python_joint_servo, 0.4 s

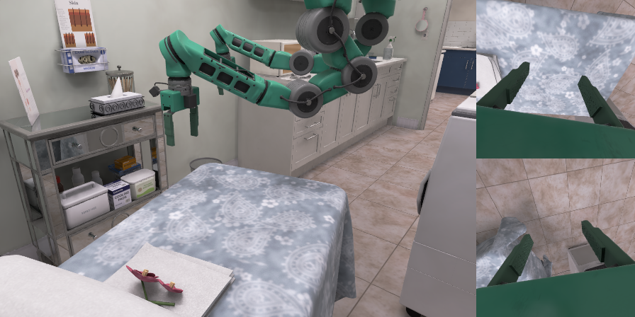R joints -18 31 48 31 106 150 131, 586 -99 243, 0 -21 -98, 0 -98 21, 92. L joints 46 -43 95 65 109 161 67, 275 516 223, 0 -1 -100, 6 -100 1, 93. Torso joints 309. Base. Camera -399 1174 528, 54 -75 -37, -81 -59 1
right.servo_j([-0.309, 0.544, 0.837, 0.545, 1.841, 2.625, 2.286])
right.gripper.move(0.092)
left.servo_j([0.799, -0.744, 1.651, 1.135, 1.908, 2.804, 1.169])
left.gripper.move(0.093)
torso.move(0.309)
base.move(0.000, 0.000, 0.000)

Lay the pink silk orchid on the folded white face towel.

right.servo_j([-0.310, 0.545, 0.836, 0.543, 1.841, 2.625, 2.286])
left.servo_j([1.046, -0.600, 1.589, 1.027, 1.974, 2.718, 1.007])
